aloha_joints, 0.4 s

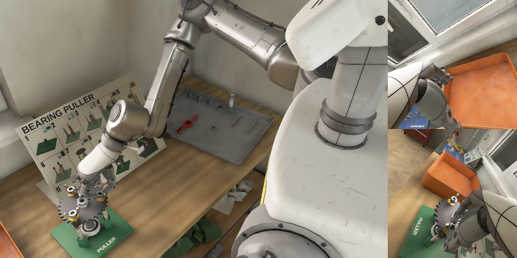R joints 93 48 -120 118 21 -22 79, 559 -21 150, 3 1 -100, 51 86 3, 4, tips 17 36 122, 19 66 123, 7 48 69, -11 46 62. L joints 35 63 -12 127 54 -100 51, 596 375 341, 0 0 -100, -99 -11 0, 104, tips 9 10 133, 25 -112 135, 6 -113 135, -11 -113 131. Torso joints 781. Base. Camera 88 408 854, 33 -70 -63, -91 -42 0
[0.604, 1.094, -0.209, 2.214, 0.935, -1.739, 0.897, 1.00, 0.009, 0.010, 0.133, 0.025, -0.112, 0.135, 0.006, -0.113, 0.135, -0.011, -0.113, 0.131, 1.625, 0.841, -2.094, 2.054, 0.365, -0.382, 1.378, 0.04, 0.017, 0.036, 0.122, 0.019, 0.066, 0.123, 0.007, 0.048, 0.069, -0.011, 0.046, 0.062, 0.781, 0.000, 0.000, 0.000]

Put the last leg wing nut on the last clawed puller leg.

[0.605, 1.093, -0.210, 2.212, 0.935, -1.739, 0.896, 1.00, 0.009, 0.010, 0.133, 0.025, -0.112, 0.135, 0.006, -0.113, 0.135, -0.011, -0.113, 0.131, 1.616, 0.839, -2.090, 2.049, 0.360, -0.383, 1.376, 0.06, 0.017, 0.035, 0.122, 0.019, 0.067, 0.123, 0.007, 0.048, 0.069, -0.011, 0.046, 0.062, 0.781, 0.000, 0.000, 0.000]
